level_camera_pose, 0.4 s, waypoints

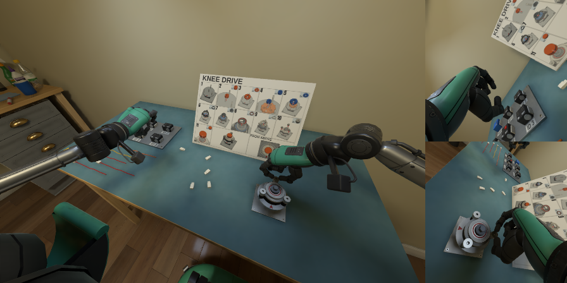R 174 384 241, 0 100 -1, -82 1 57, 3, tips 13 34 106, 20 59 108, 7 45 63, -10 42 56, -22 41 51. L -254 312 449, -8 70 71, -52 58 -63, 9, tips 18 -30 107, 18 -64 108, 6 -44 74, -10 -40 66, -21 -39 59. Base. Head 22 36. Camera 453, -3 68 74, 100 5 0
R543596310500600499418501557003t500500500i500500500m500500500r500500500l500500500 L437578362492570571448558437009t500500500i500500500m500500500r500500500l500500500 B500500500 E500500

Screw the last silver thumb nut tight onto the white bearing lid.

R543597310500600499420500561000t509515491i500486491l500501499 Lt501500500r500500499
